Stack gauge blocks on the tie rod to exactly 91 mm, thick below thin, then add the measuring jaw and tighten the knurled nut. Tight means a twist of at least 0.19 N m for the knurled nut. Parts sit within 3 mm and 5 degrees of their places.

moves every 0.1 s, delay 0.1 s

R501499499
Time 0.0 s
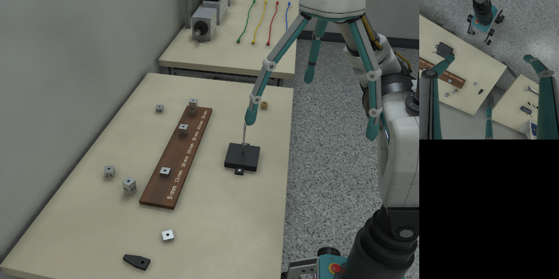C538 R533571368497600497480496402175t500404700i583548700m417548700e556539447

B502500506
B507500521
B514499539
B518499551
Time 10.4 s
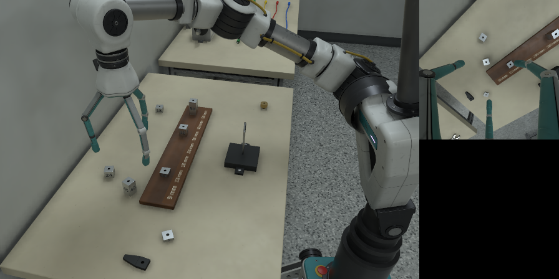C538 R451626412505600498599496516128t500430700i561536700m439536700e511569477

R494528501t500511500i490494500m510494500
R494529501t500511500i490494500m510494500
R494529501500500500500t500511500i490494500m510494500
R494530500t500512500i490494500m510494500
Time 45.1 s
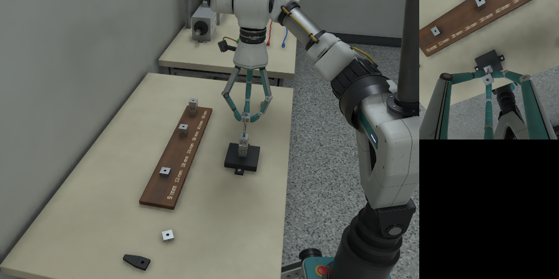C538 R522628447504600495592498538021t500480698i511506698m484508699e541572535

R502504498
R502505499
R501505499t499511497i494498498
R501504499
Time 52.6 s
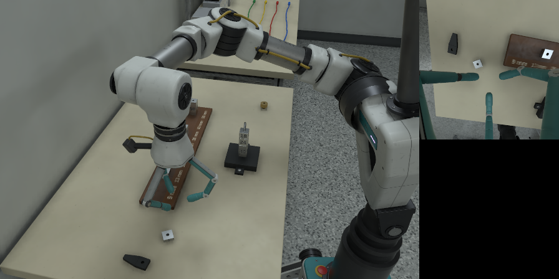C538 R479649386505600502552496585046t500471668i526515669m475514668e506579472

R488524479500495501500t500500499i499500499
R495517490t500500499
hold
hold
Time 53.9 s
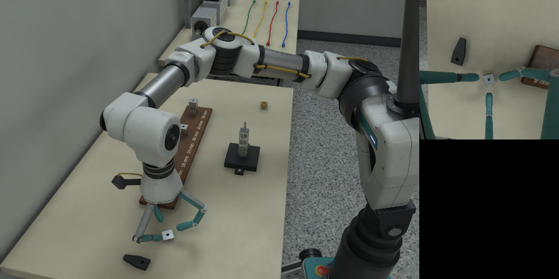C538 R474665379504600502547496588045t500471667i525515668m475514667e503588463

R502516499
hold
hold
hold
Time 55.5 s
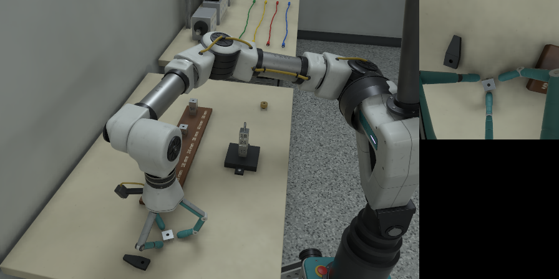C538 R474670380504600502547496588039t500474667i522513668m478513667e502591464

Rt500505500i496498500m504498500
Ri495498500m504498500
Rt500504500i495498500m504498500
Rt500499501i496497500m501500500
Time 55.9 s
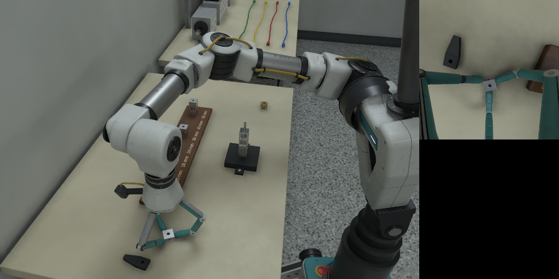C538 R474670380504600502547496588027t500480667i517510668m482510668e502591464

Rt500501500i499499499m501499499
Rt500503499i497498498m504497498
Rt500505498i495498497m506496497
Rt500504498
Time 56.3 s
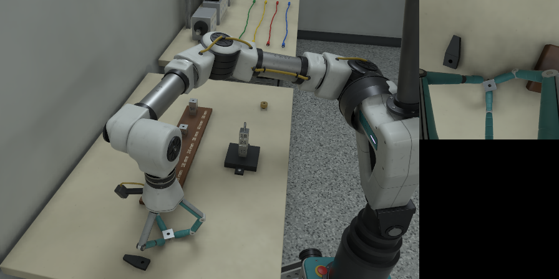C538 R474670380504600502547496588026t500480667i516509667m483510667e502591464

Rt500504498
R501500499
Ri496497498
hold
hold
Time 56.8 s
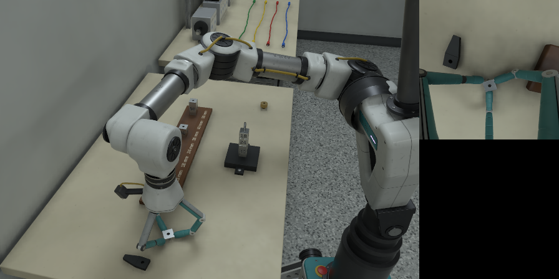C538 R474670380504600502547496588025t500481666i515509667m483510667e502591464

R503491501500500501500
R505481505500501501500
R513472516500503501500
R521468527500505500500
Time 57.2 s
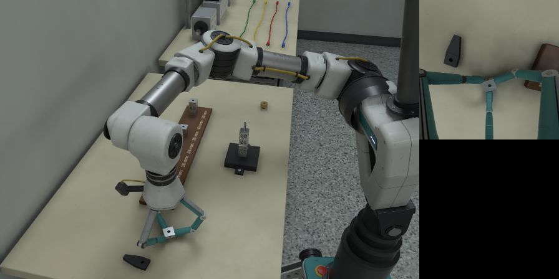C538 R475668380503600502547496588025t500481666i515509667m483510667e502590464

R528468540500508500500t500502499i497499499m504496498
R534470548500510499500
R537471552500511499500
R539471553500512499500t500503499
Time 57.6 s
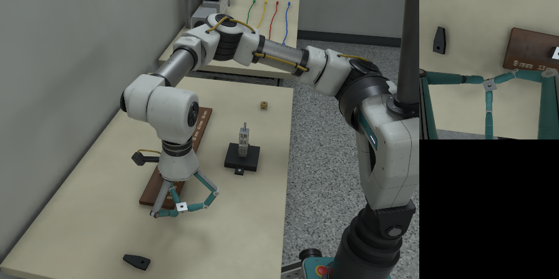C538 R483658392503600502555497584025t500481667i515509667m483510667e505584477

R539472552501512499500i496498498m505496497e520481555
R540473552501513499500t500504498e522483553
R540473552501513499500e525485554
R540473553501513499500e527488554
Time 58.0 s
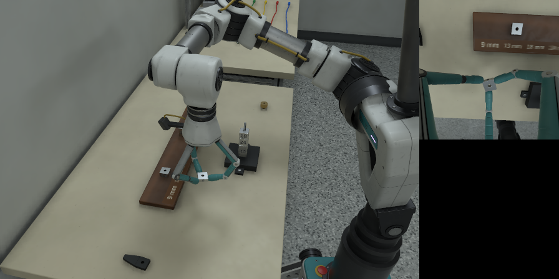C538 R495650409503600501565497576025t500481666i515509667m483510667e510578494

R538473554501513499500i496498498
R538473555501513499500
R538473554501513499500
R539473553501512499500
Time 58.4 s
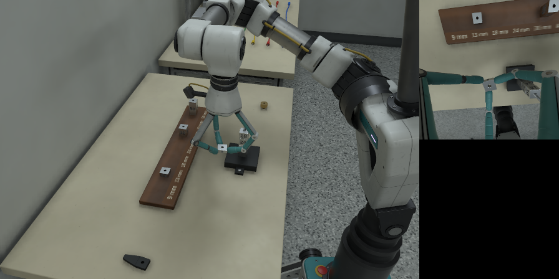C538 R506642425504600500575497566025t500481666i515509667m483510667e519574511

R537475550501510500500
R533479546501509500500e537501544
R525489536e530503534
R517500524500504499500
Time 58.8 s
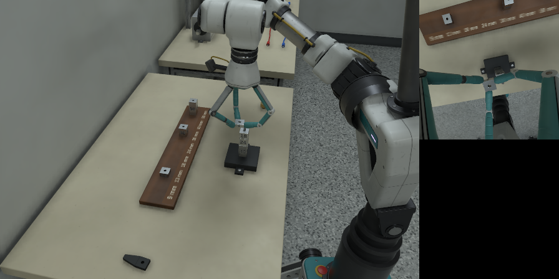C538 R517635441503600500582497557025t500481666i515509667m483510667e531573526

R510504512
R505504504
R503501500501501499500
hold
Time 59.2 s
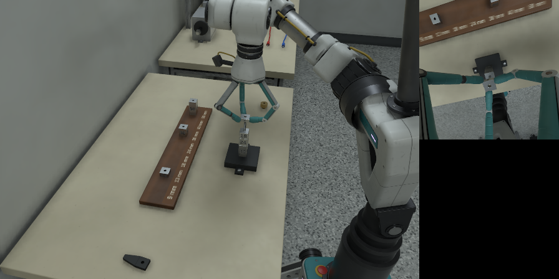C538 R520635446504600500583497555025t500481666i515509667m483510667e536574532

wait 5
R501498499
hold
hold
R501500499499500500500t500504499m506495497
R501503499499501499500
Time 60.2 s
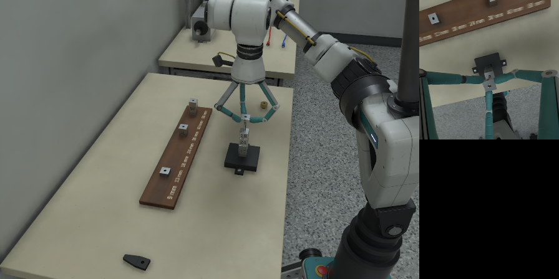C538 R521635446505600500584496554025t500481666i515509667m483510667e536574532

R501505499498501499500
R501507499
R501507499
R501507499
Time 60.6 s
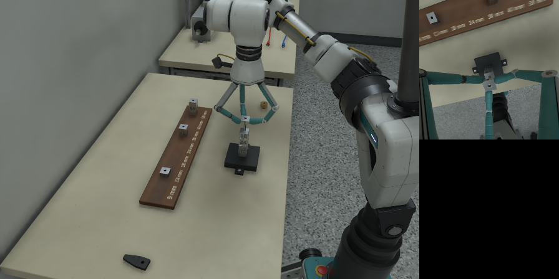C538 R521637446505600499584496554025t500481667i515509667m483510667e536576533

R501507499
R501506499
R501506500
R501506499
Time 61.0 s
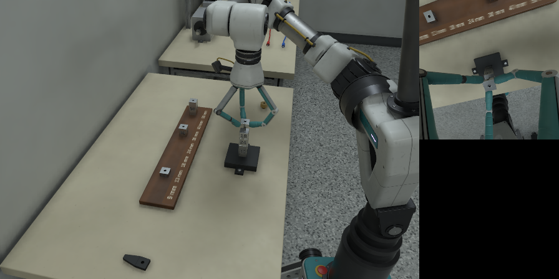C538 R521639446506600498584496554025t500481667i515509667m483510667e536577533

R501506499i497498499
R501506499
R501506499
R501506499
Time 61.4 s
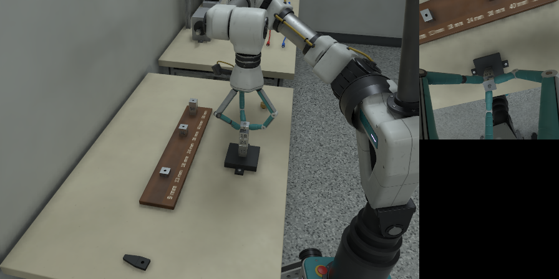C538 R521642446506600498584496554025t500481667i515509667m483510667e536578534

R501506499
R501506499
R501506499
hold
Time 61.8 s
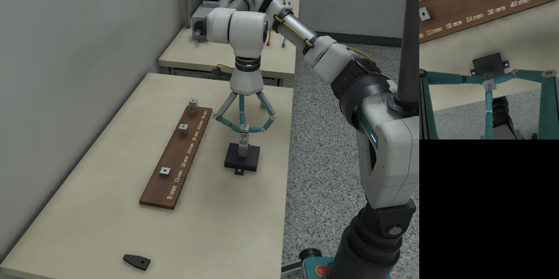C538 R521644446505600498584496554025t500481667i515509667m483510667e535579534

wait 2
Rt500503499i498499500m504497498
Rt500501500i499500500m501499500
Rt500499500i501500500m499500500
Rt500498500i502501500m499501500
Rt500498500i502501500m498501500
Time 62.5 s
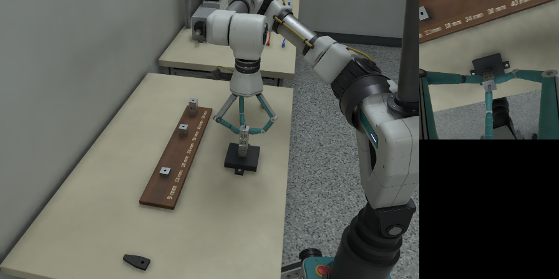C538 R521645446505600498584496554027t500480667i516509667m482510668e535579534

Rt500497500i503502500m498501500
Rt500494500i507504500m495503500
Rt500494500i507504500m494503500
Rt500496500
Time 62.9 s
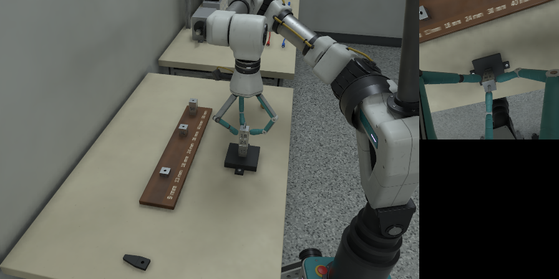C538 R521645446505600498584496554038t500474667i521513667m478513668e535580534

Rm498501500
R501496499
R501486499
R499475496
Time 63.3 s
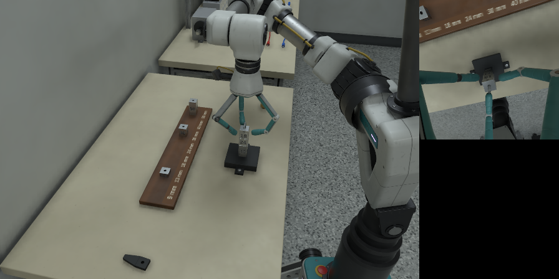C538 R521645446506600498584496554044t500472667i524514667m475514668e535579534

R493463488501500500500e497482488
R484460477501500501500e490476476
R474469466502500501500
R468483461
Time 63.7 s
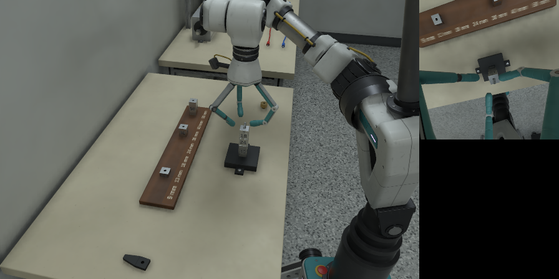C538 R518635442505600499584496554044t500472667i524514667m475514668e534575531

R469494463
R475500471
R486500481
hold
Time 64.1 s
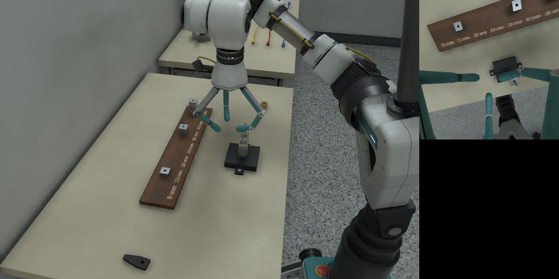C538 R509632433505600500584495554044t500471667i524514667m475514668e526570519

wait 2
R500499499
hold
B499502500
B492509500
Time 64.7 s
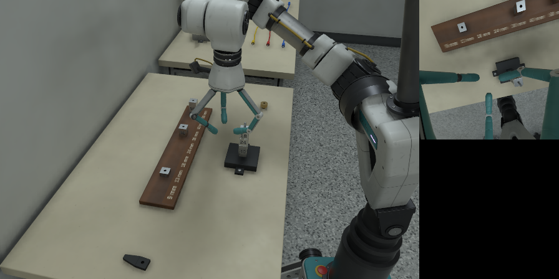C538 R507632431505600500584496554044t500471667i524514667m475514668e525570517

B484519500
B478526500
R503498493501500501500 B481524500
B489514500
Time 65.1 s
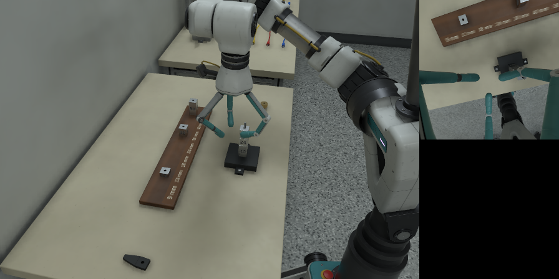C538 R513632425505600500584496554044t500471667i524514667m475514668e530570510

hold
hold
hold
hold
